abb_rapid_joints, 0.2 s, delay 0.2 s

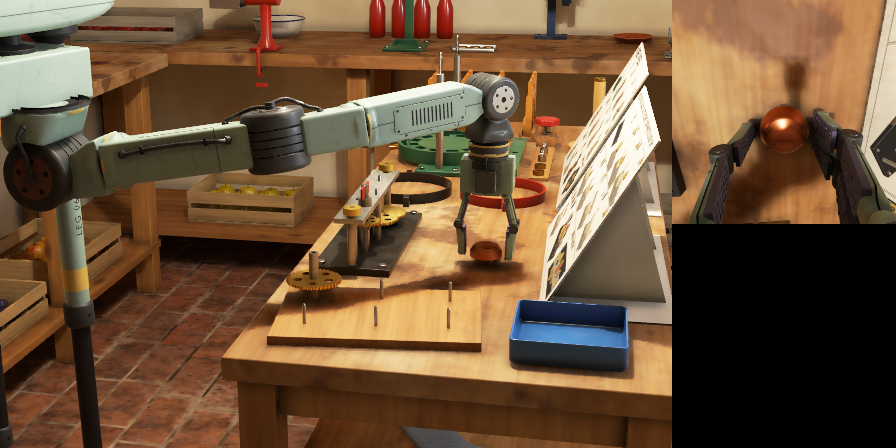R joints -16 100 -93 47 -81 94 -48, 755 432 32, 0 0 -100, 94 34 0, 64. Torso joints 588. Base. Camera 1512 -1152 603, -53 80 -29, 84 55 -1
MoveAbsJ [-15.7,99.6,-93.2,46.7,-80.8,94.4,-47.5], vmax, fine, tool0;
g_MoveTo 64.1;
Set_torso [588.2];
Set_base [0.0,0.0,0.0];

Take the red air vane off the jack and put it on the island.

MoveAbsJ [-12.7,103.9,-90.7,52.8,-78.4,97.9,-43.8], vmax, fine, tool0;
g_MoveTo 24.1;
Set_base [-0.1,-0.1,0.0];
